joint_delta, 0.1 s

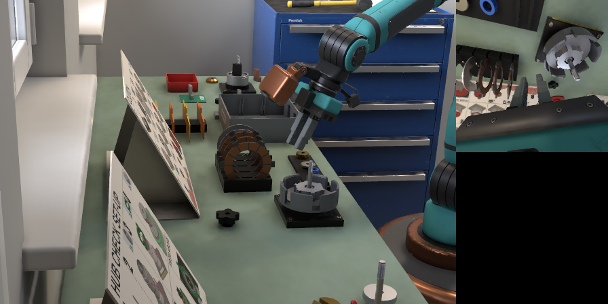R joints -47 -3 112 -12 47 15, 525 440 131, 39 18 -90, -60 80 -10, 18. Base. Camera 531 2014 676, 8 -94 -34, -99 -10 3

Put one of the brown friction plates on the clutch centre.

R498484537381436663500 B500500500
